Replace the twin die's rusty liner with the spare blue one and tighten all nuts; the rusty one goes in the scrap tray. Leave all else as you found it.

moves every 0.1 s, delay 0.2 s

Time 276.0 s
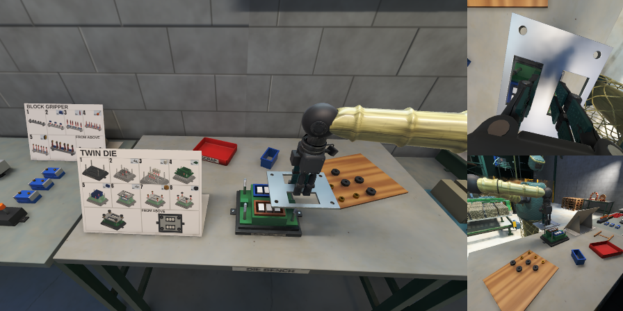C538 R559616363499600500494500400033e664549299

R550502482e528526449
R548507482
R545515483
R540524485
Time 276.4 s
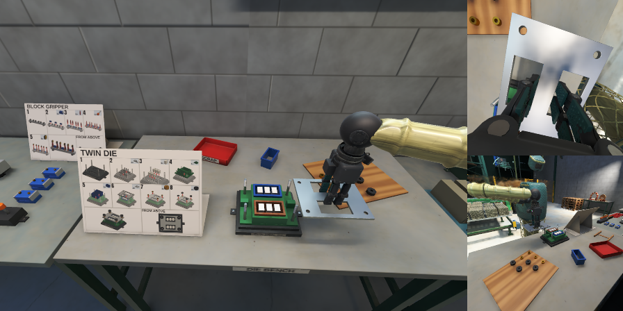C538 R583619354500600501494501400033e675559277

R535532487
R530539489
R525541491499501500500
R517541492
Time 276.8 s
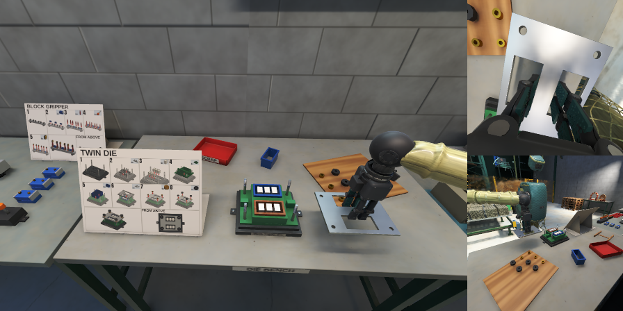C538 R599634348500600501494501400033e681569260

R510538495
R504530497
R500519499
R498512499
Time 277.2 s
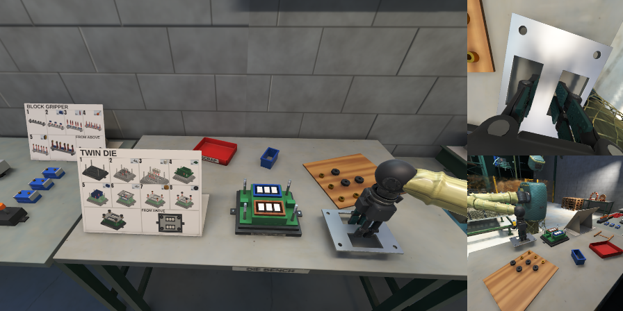C538 R605651346500600500493500400033e681574256

R498508499
R499503499
R499501499500500500517
hold
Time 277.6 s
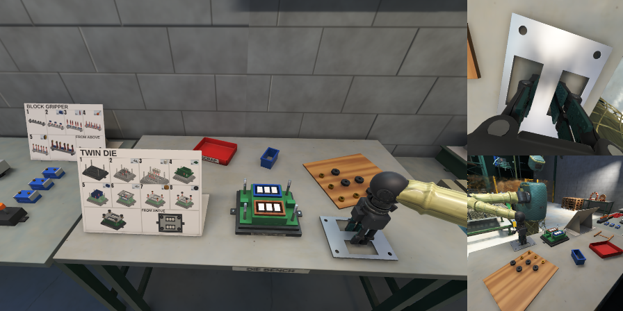C538 R605658346500600500493500400033e681574257

hold
hold
R499501500
R499500500
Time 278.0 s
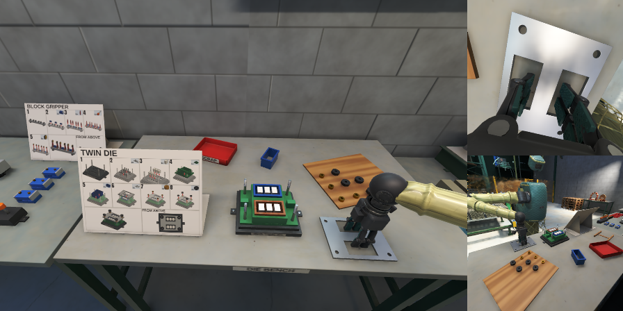C537 R605658346500600500493500400050e682574257

hold
hold
hold
R500493500
R499484500
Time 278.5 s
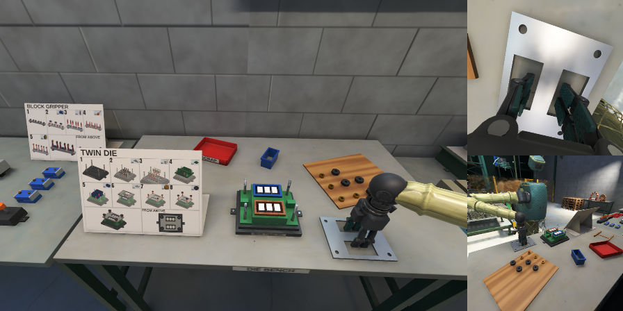C537 R605658346500600500493500400050e681574257

R494473501
R487466502500500499503
R475462505
R464463508500500500505e493483531
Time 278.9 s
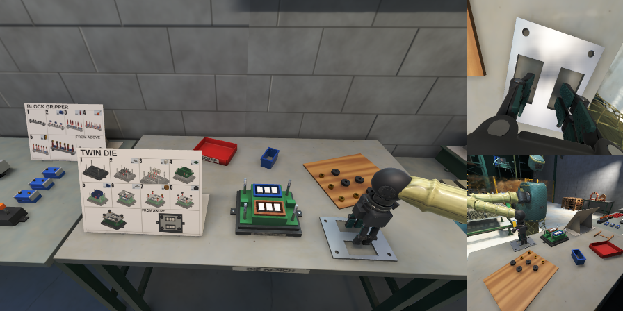C537 R603650346500600500493500400050e681572258

R458464509e488480540
R456464509e486476542
R455465509e483473543
R453468510500499500505e480473545
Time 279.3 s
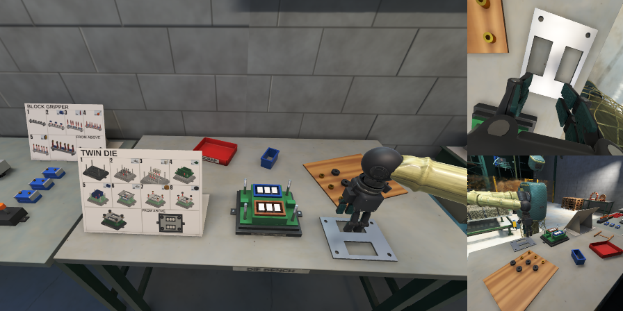C537 R586632350500600500493500400055e677564273

R450475511
R446483511
R444492511e468477551
R444498512500500501505e464482551
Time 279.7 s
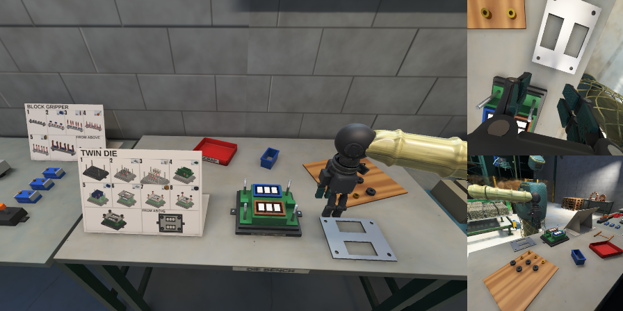C537 R568622355501600500494500400060e667551295

R445501512e462485549
R447502511e460486546
R456502508e466490536
R468501507e475494525
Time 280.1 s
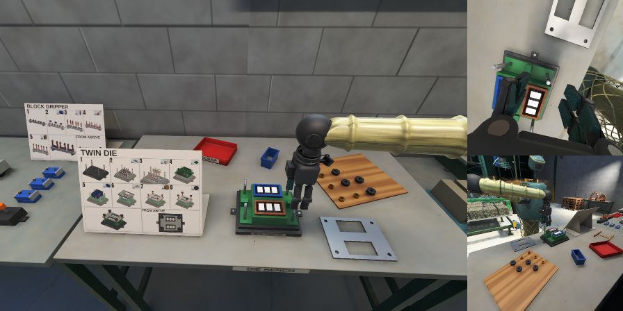C537 R541621361501600500494500400065e651544316

R480501504e484497515
R489501502e491499508
R494501502
R497500501
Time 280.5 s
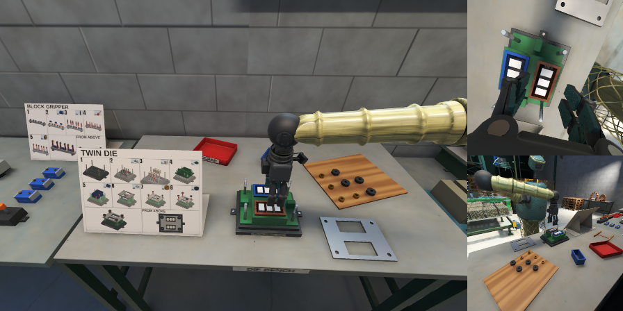C537 R531621363500600500494500400065e643541325

hold
hold
hold
R499500500
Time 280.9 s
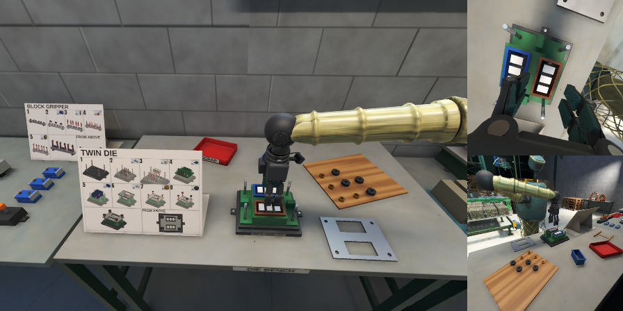C537 R531621363500600500494500400065e642541325

hold
hold
hold
R500505500
R500512500
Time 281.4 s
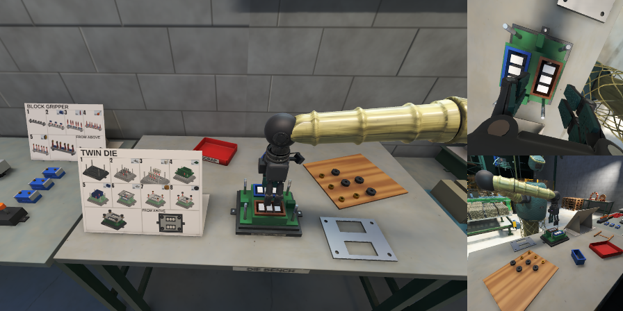C537 R531621363500600500494500400065e642541325

R500521499
R500526500e500513505
R501527500e498516506
R501525500e499513505
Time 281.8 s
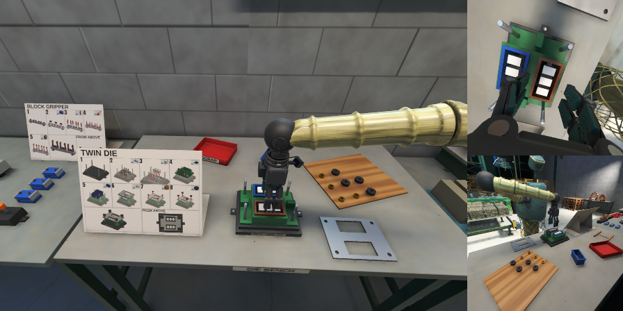C537 R531628363500600500494500400065e642545327

R500519499e498510504
R499512499
hold
R500501500
